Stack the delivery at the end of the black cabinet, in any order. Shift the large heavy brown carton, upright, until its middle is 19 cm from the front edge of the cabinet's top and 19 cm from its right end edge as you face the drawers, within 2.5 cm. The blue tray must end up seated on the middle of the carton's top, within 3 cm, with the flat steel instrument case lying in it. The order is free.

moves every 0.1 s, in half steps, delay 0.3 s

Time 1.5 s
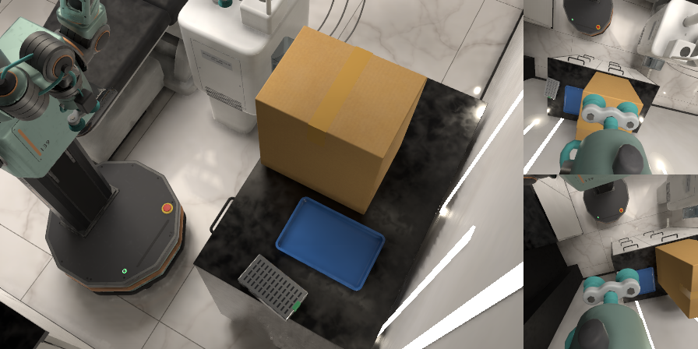C565 R404736393500600500549500587040e331708376 L476744475500600501550499586040e398709482

hold
R508504496503502500500 L500506493
R520508490507504500500 L503516482
R540520479514510498500 L507534463
R565534466524516495500 L512552442
R579546453528520493500 L515566429498500499500
R582552446529522491500 L515570422496500495500
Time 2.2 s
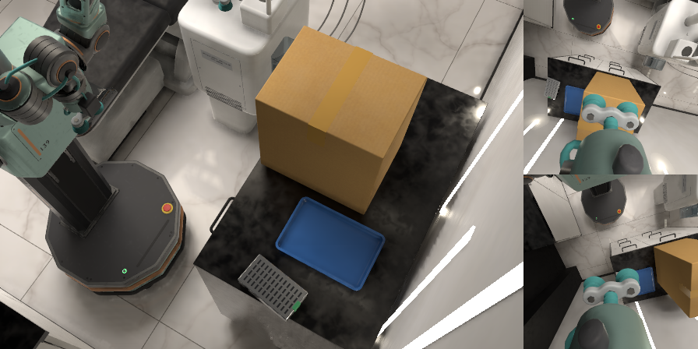C565 R406736392500600502551498586040e333708375 L476746473500600500550499586040e399709483

R576558444528524486500 L514572423496500492500
R570564442526524482500 L513570425494500491500
R558570438523524479500 L511570427493500490500
R548574434518524476500 L514572426493500490500
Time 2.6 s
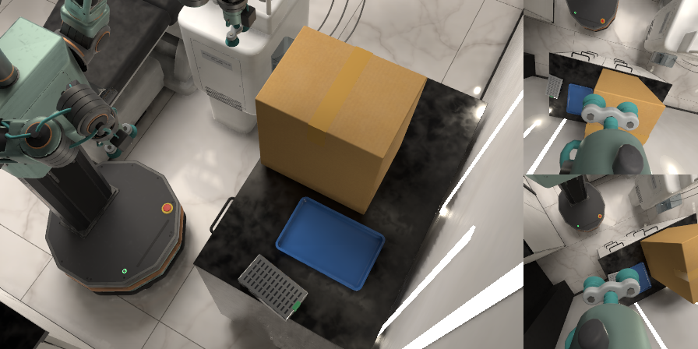C565 R424747381507597523563478574040e342713368 L479761457503600499550499587040e406711487

R536580430516524472500e507498518 L516576427494500488500
R525584429512524469500 L517578429494500488500
R512586429509522467500 L520578433493500490500
R499590430506522468500 L520580435491500489500
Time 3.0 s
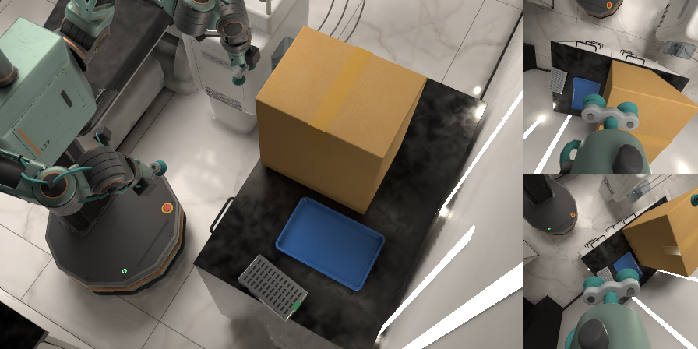C565 R435763368527590535569457558040e346715366 L482776441510599495550499587040e417716491

R487592433506522468500 L522584437492500487500
R479590440505522466500 L525586439492502487500
R473584448505522466500 L525586442491502489500
R467578456505522469500 L527588446491500489500
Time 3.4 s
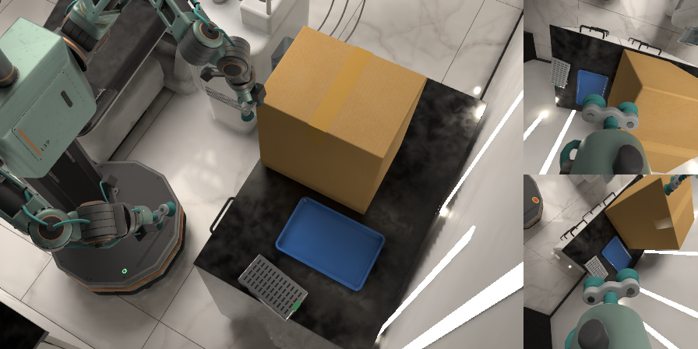C565 R437782353552578535565437542040e347715368 L486793426518598490550499587040e427723488

R466568462505522469500 L529590450494500488500
R465560467507524470500 L531590454494500488500
R465552470506524472500 L532592456492500487500
R467548474506524472500 L533592458492502487500e538562466
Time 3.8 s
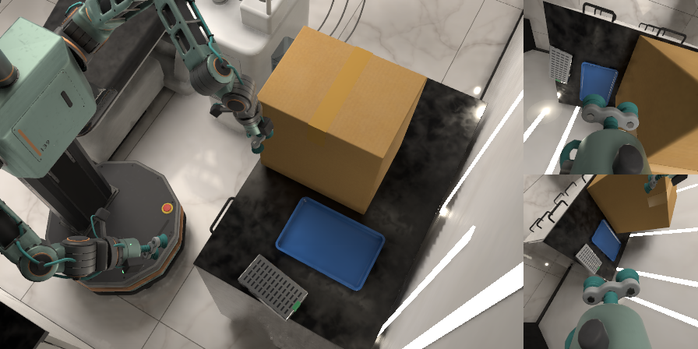C565 R431799342574561528554421530040e346717360 L491812414526596485550500587040e436732481

R468544476507524470500 L534594460494502488500e536568464
R468542476507524470500 L536594462494500488500
R469540475506526472500 L534596463494500488500
R469536475506526472500 L535596466494500488500
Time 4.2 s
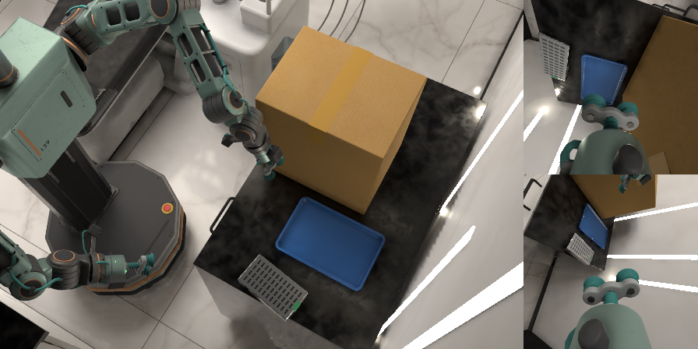C565 R424810336590542515539410517040e344723346 L498832404533592481550500587040e443744472

R469534478507526470500 L534596468493502490500
R470534480507526470500e457638389 L534596470493502490500
R473530480506524472500e438652398 L533598475494500491500
R474524478506522475500e436648421 L532598476496500492500
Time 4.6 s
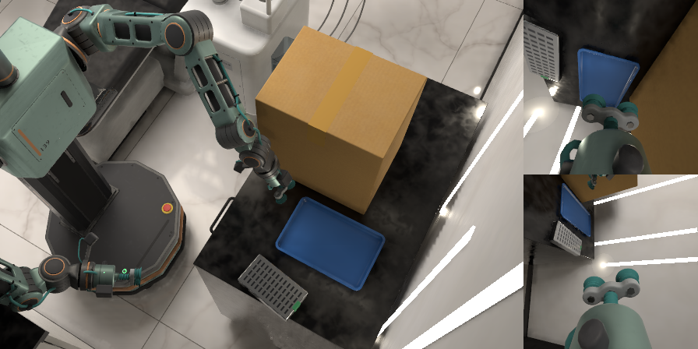C565 R417819331598522498522403507040e341738325 L505852397540589477550500587040e449760463

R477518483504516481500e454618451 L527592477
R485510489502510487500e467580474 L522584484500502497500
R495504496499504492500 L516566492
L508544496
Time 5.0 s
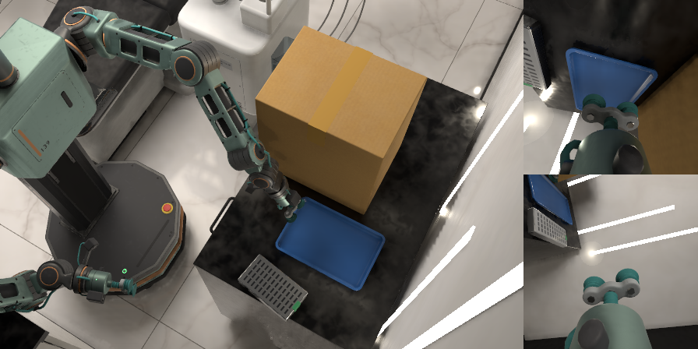C565 R411826327598505481505400500040e330768305 L512873391545586474550500587040e451779455

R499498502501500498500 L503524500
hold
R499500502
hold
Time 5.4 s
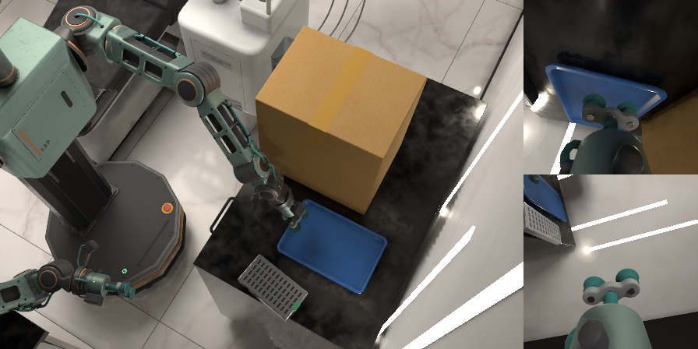C565 R410827326597500478500400500040e326778302 L515886389545586474550500587040e450794450

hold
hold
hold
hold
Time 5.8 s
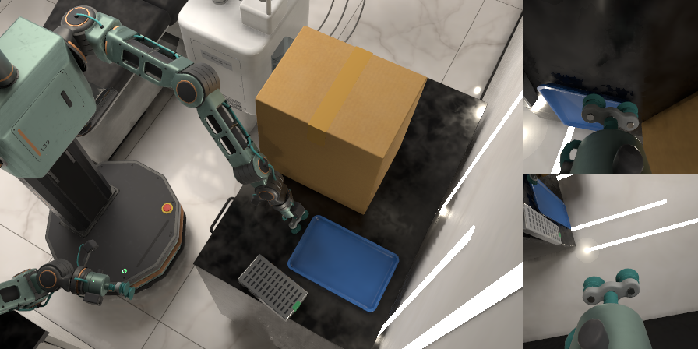C565 R410827326597500478500400500040e326779302 L515886389545585474550500587040e450795450

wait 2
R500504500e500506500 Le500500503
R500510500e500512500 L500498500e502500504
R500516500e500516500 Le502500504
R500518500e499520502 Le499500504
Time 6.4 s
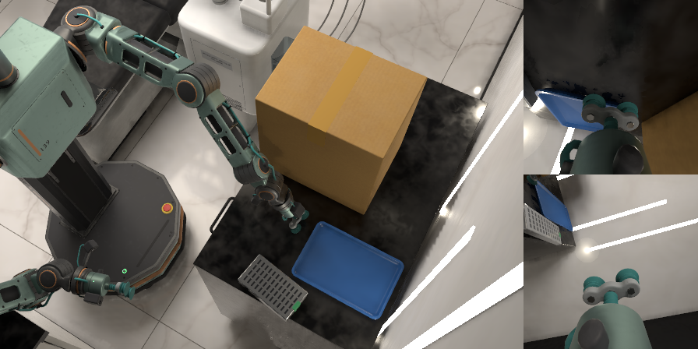C565 R410827326597500478500400500040e326779302 L515886389545585474550500587040e450795450

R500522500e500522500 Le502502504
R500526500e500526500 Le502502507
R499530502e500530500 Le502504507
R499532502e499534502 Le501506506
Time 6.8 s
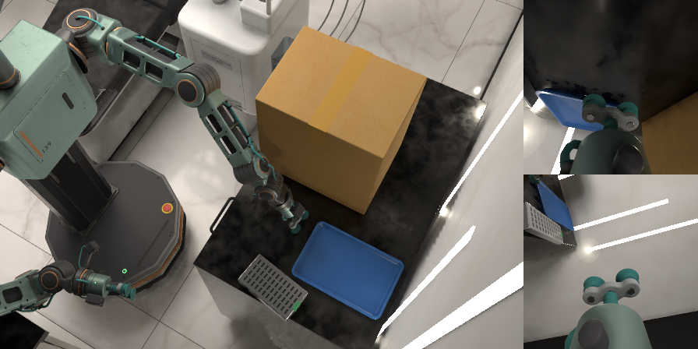C565 R410830326597500478500400500040e326782302 L515886389545585474550500587040e450795450

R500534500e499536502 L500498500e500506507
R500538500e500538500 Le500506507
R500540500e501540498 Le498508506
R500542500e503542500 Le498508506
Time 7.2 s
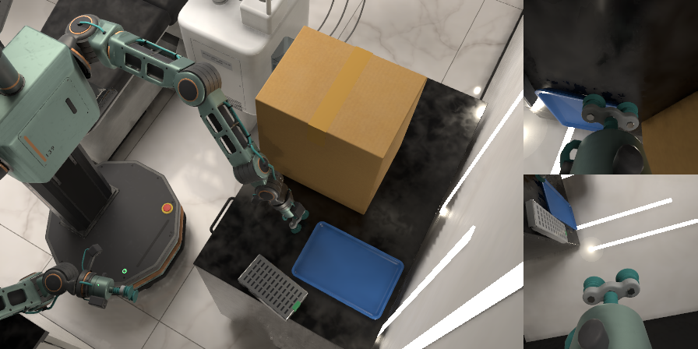C565 R410836326597500478500400500040e326788301 L515886389545585474550500587040e450796452

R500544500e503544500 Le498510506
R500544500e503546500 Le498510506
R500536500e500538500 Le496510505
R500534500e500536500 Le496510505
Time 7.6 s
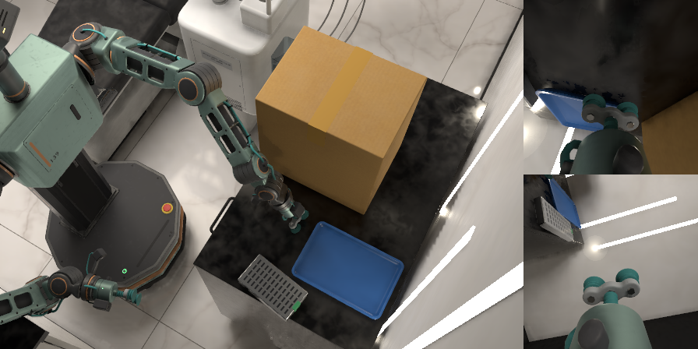C565 R410845326597500478500400500040e326797301 L515886389545585474550500586040e450798453

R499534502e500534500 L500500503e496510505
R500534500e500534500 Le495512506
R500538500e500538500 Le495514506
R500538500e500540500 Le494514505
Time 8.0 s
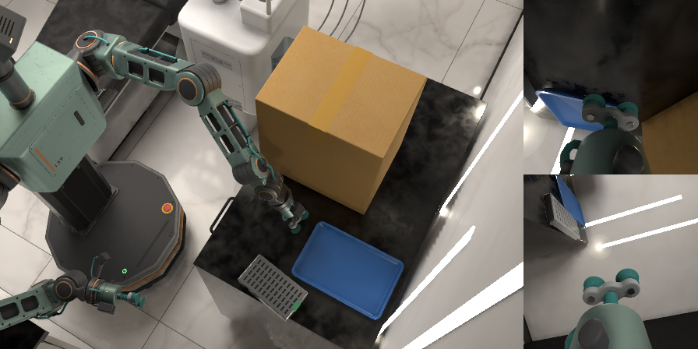C565 R410853326597500478500400500040e326806301 L515886389545585474550500586040e450800454

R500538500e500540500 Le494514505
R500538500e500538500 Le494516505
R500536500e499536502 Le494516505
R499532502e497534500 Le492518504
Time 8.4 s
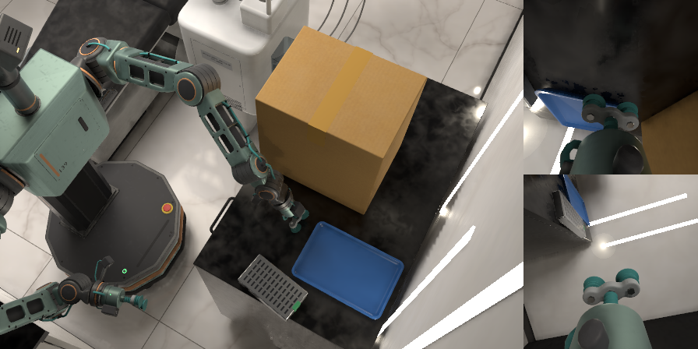C565 R410862326597500478500400500040e326814301 L515886389545585474550500586040e449803455

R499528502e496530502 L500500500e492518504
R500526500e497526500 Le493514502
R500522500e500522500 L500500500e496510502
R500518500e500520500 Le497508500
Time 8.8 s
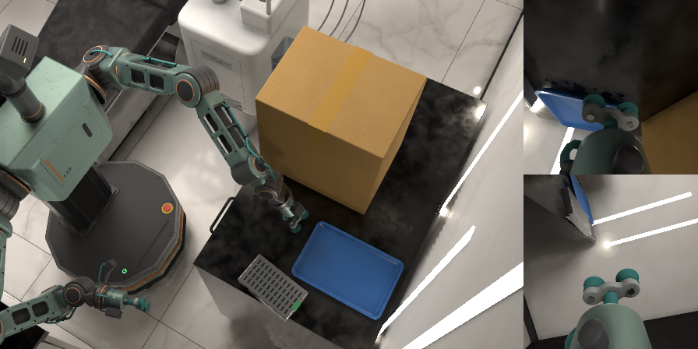C565 R410870326597500478500400500040e326822301 L515886389545585474550500586040e447807457

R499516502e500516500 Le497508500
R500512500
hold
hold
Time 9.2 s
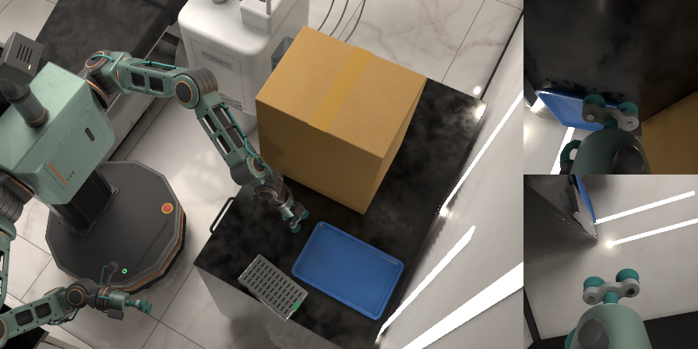C565 R410875326597500478500400500040e326827301 L515886389545585474550500586040e446809457

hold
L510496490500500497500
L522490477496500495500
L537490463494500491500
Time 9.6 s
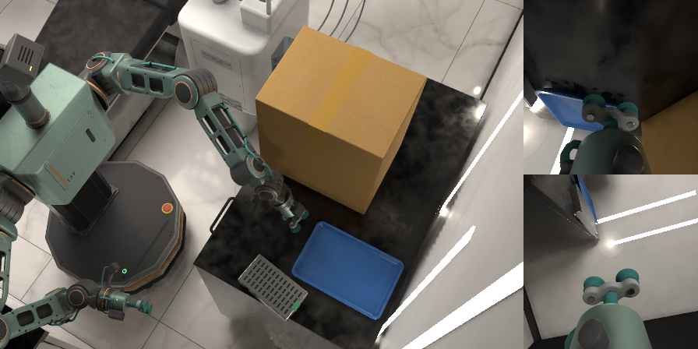C565 R410876326597500478500400500040e326828302 L515886389545585474550500586040e446809457

L547494455494500488500
L551500451494500488500
L547508453493500490500
L536510464494500491500
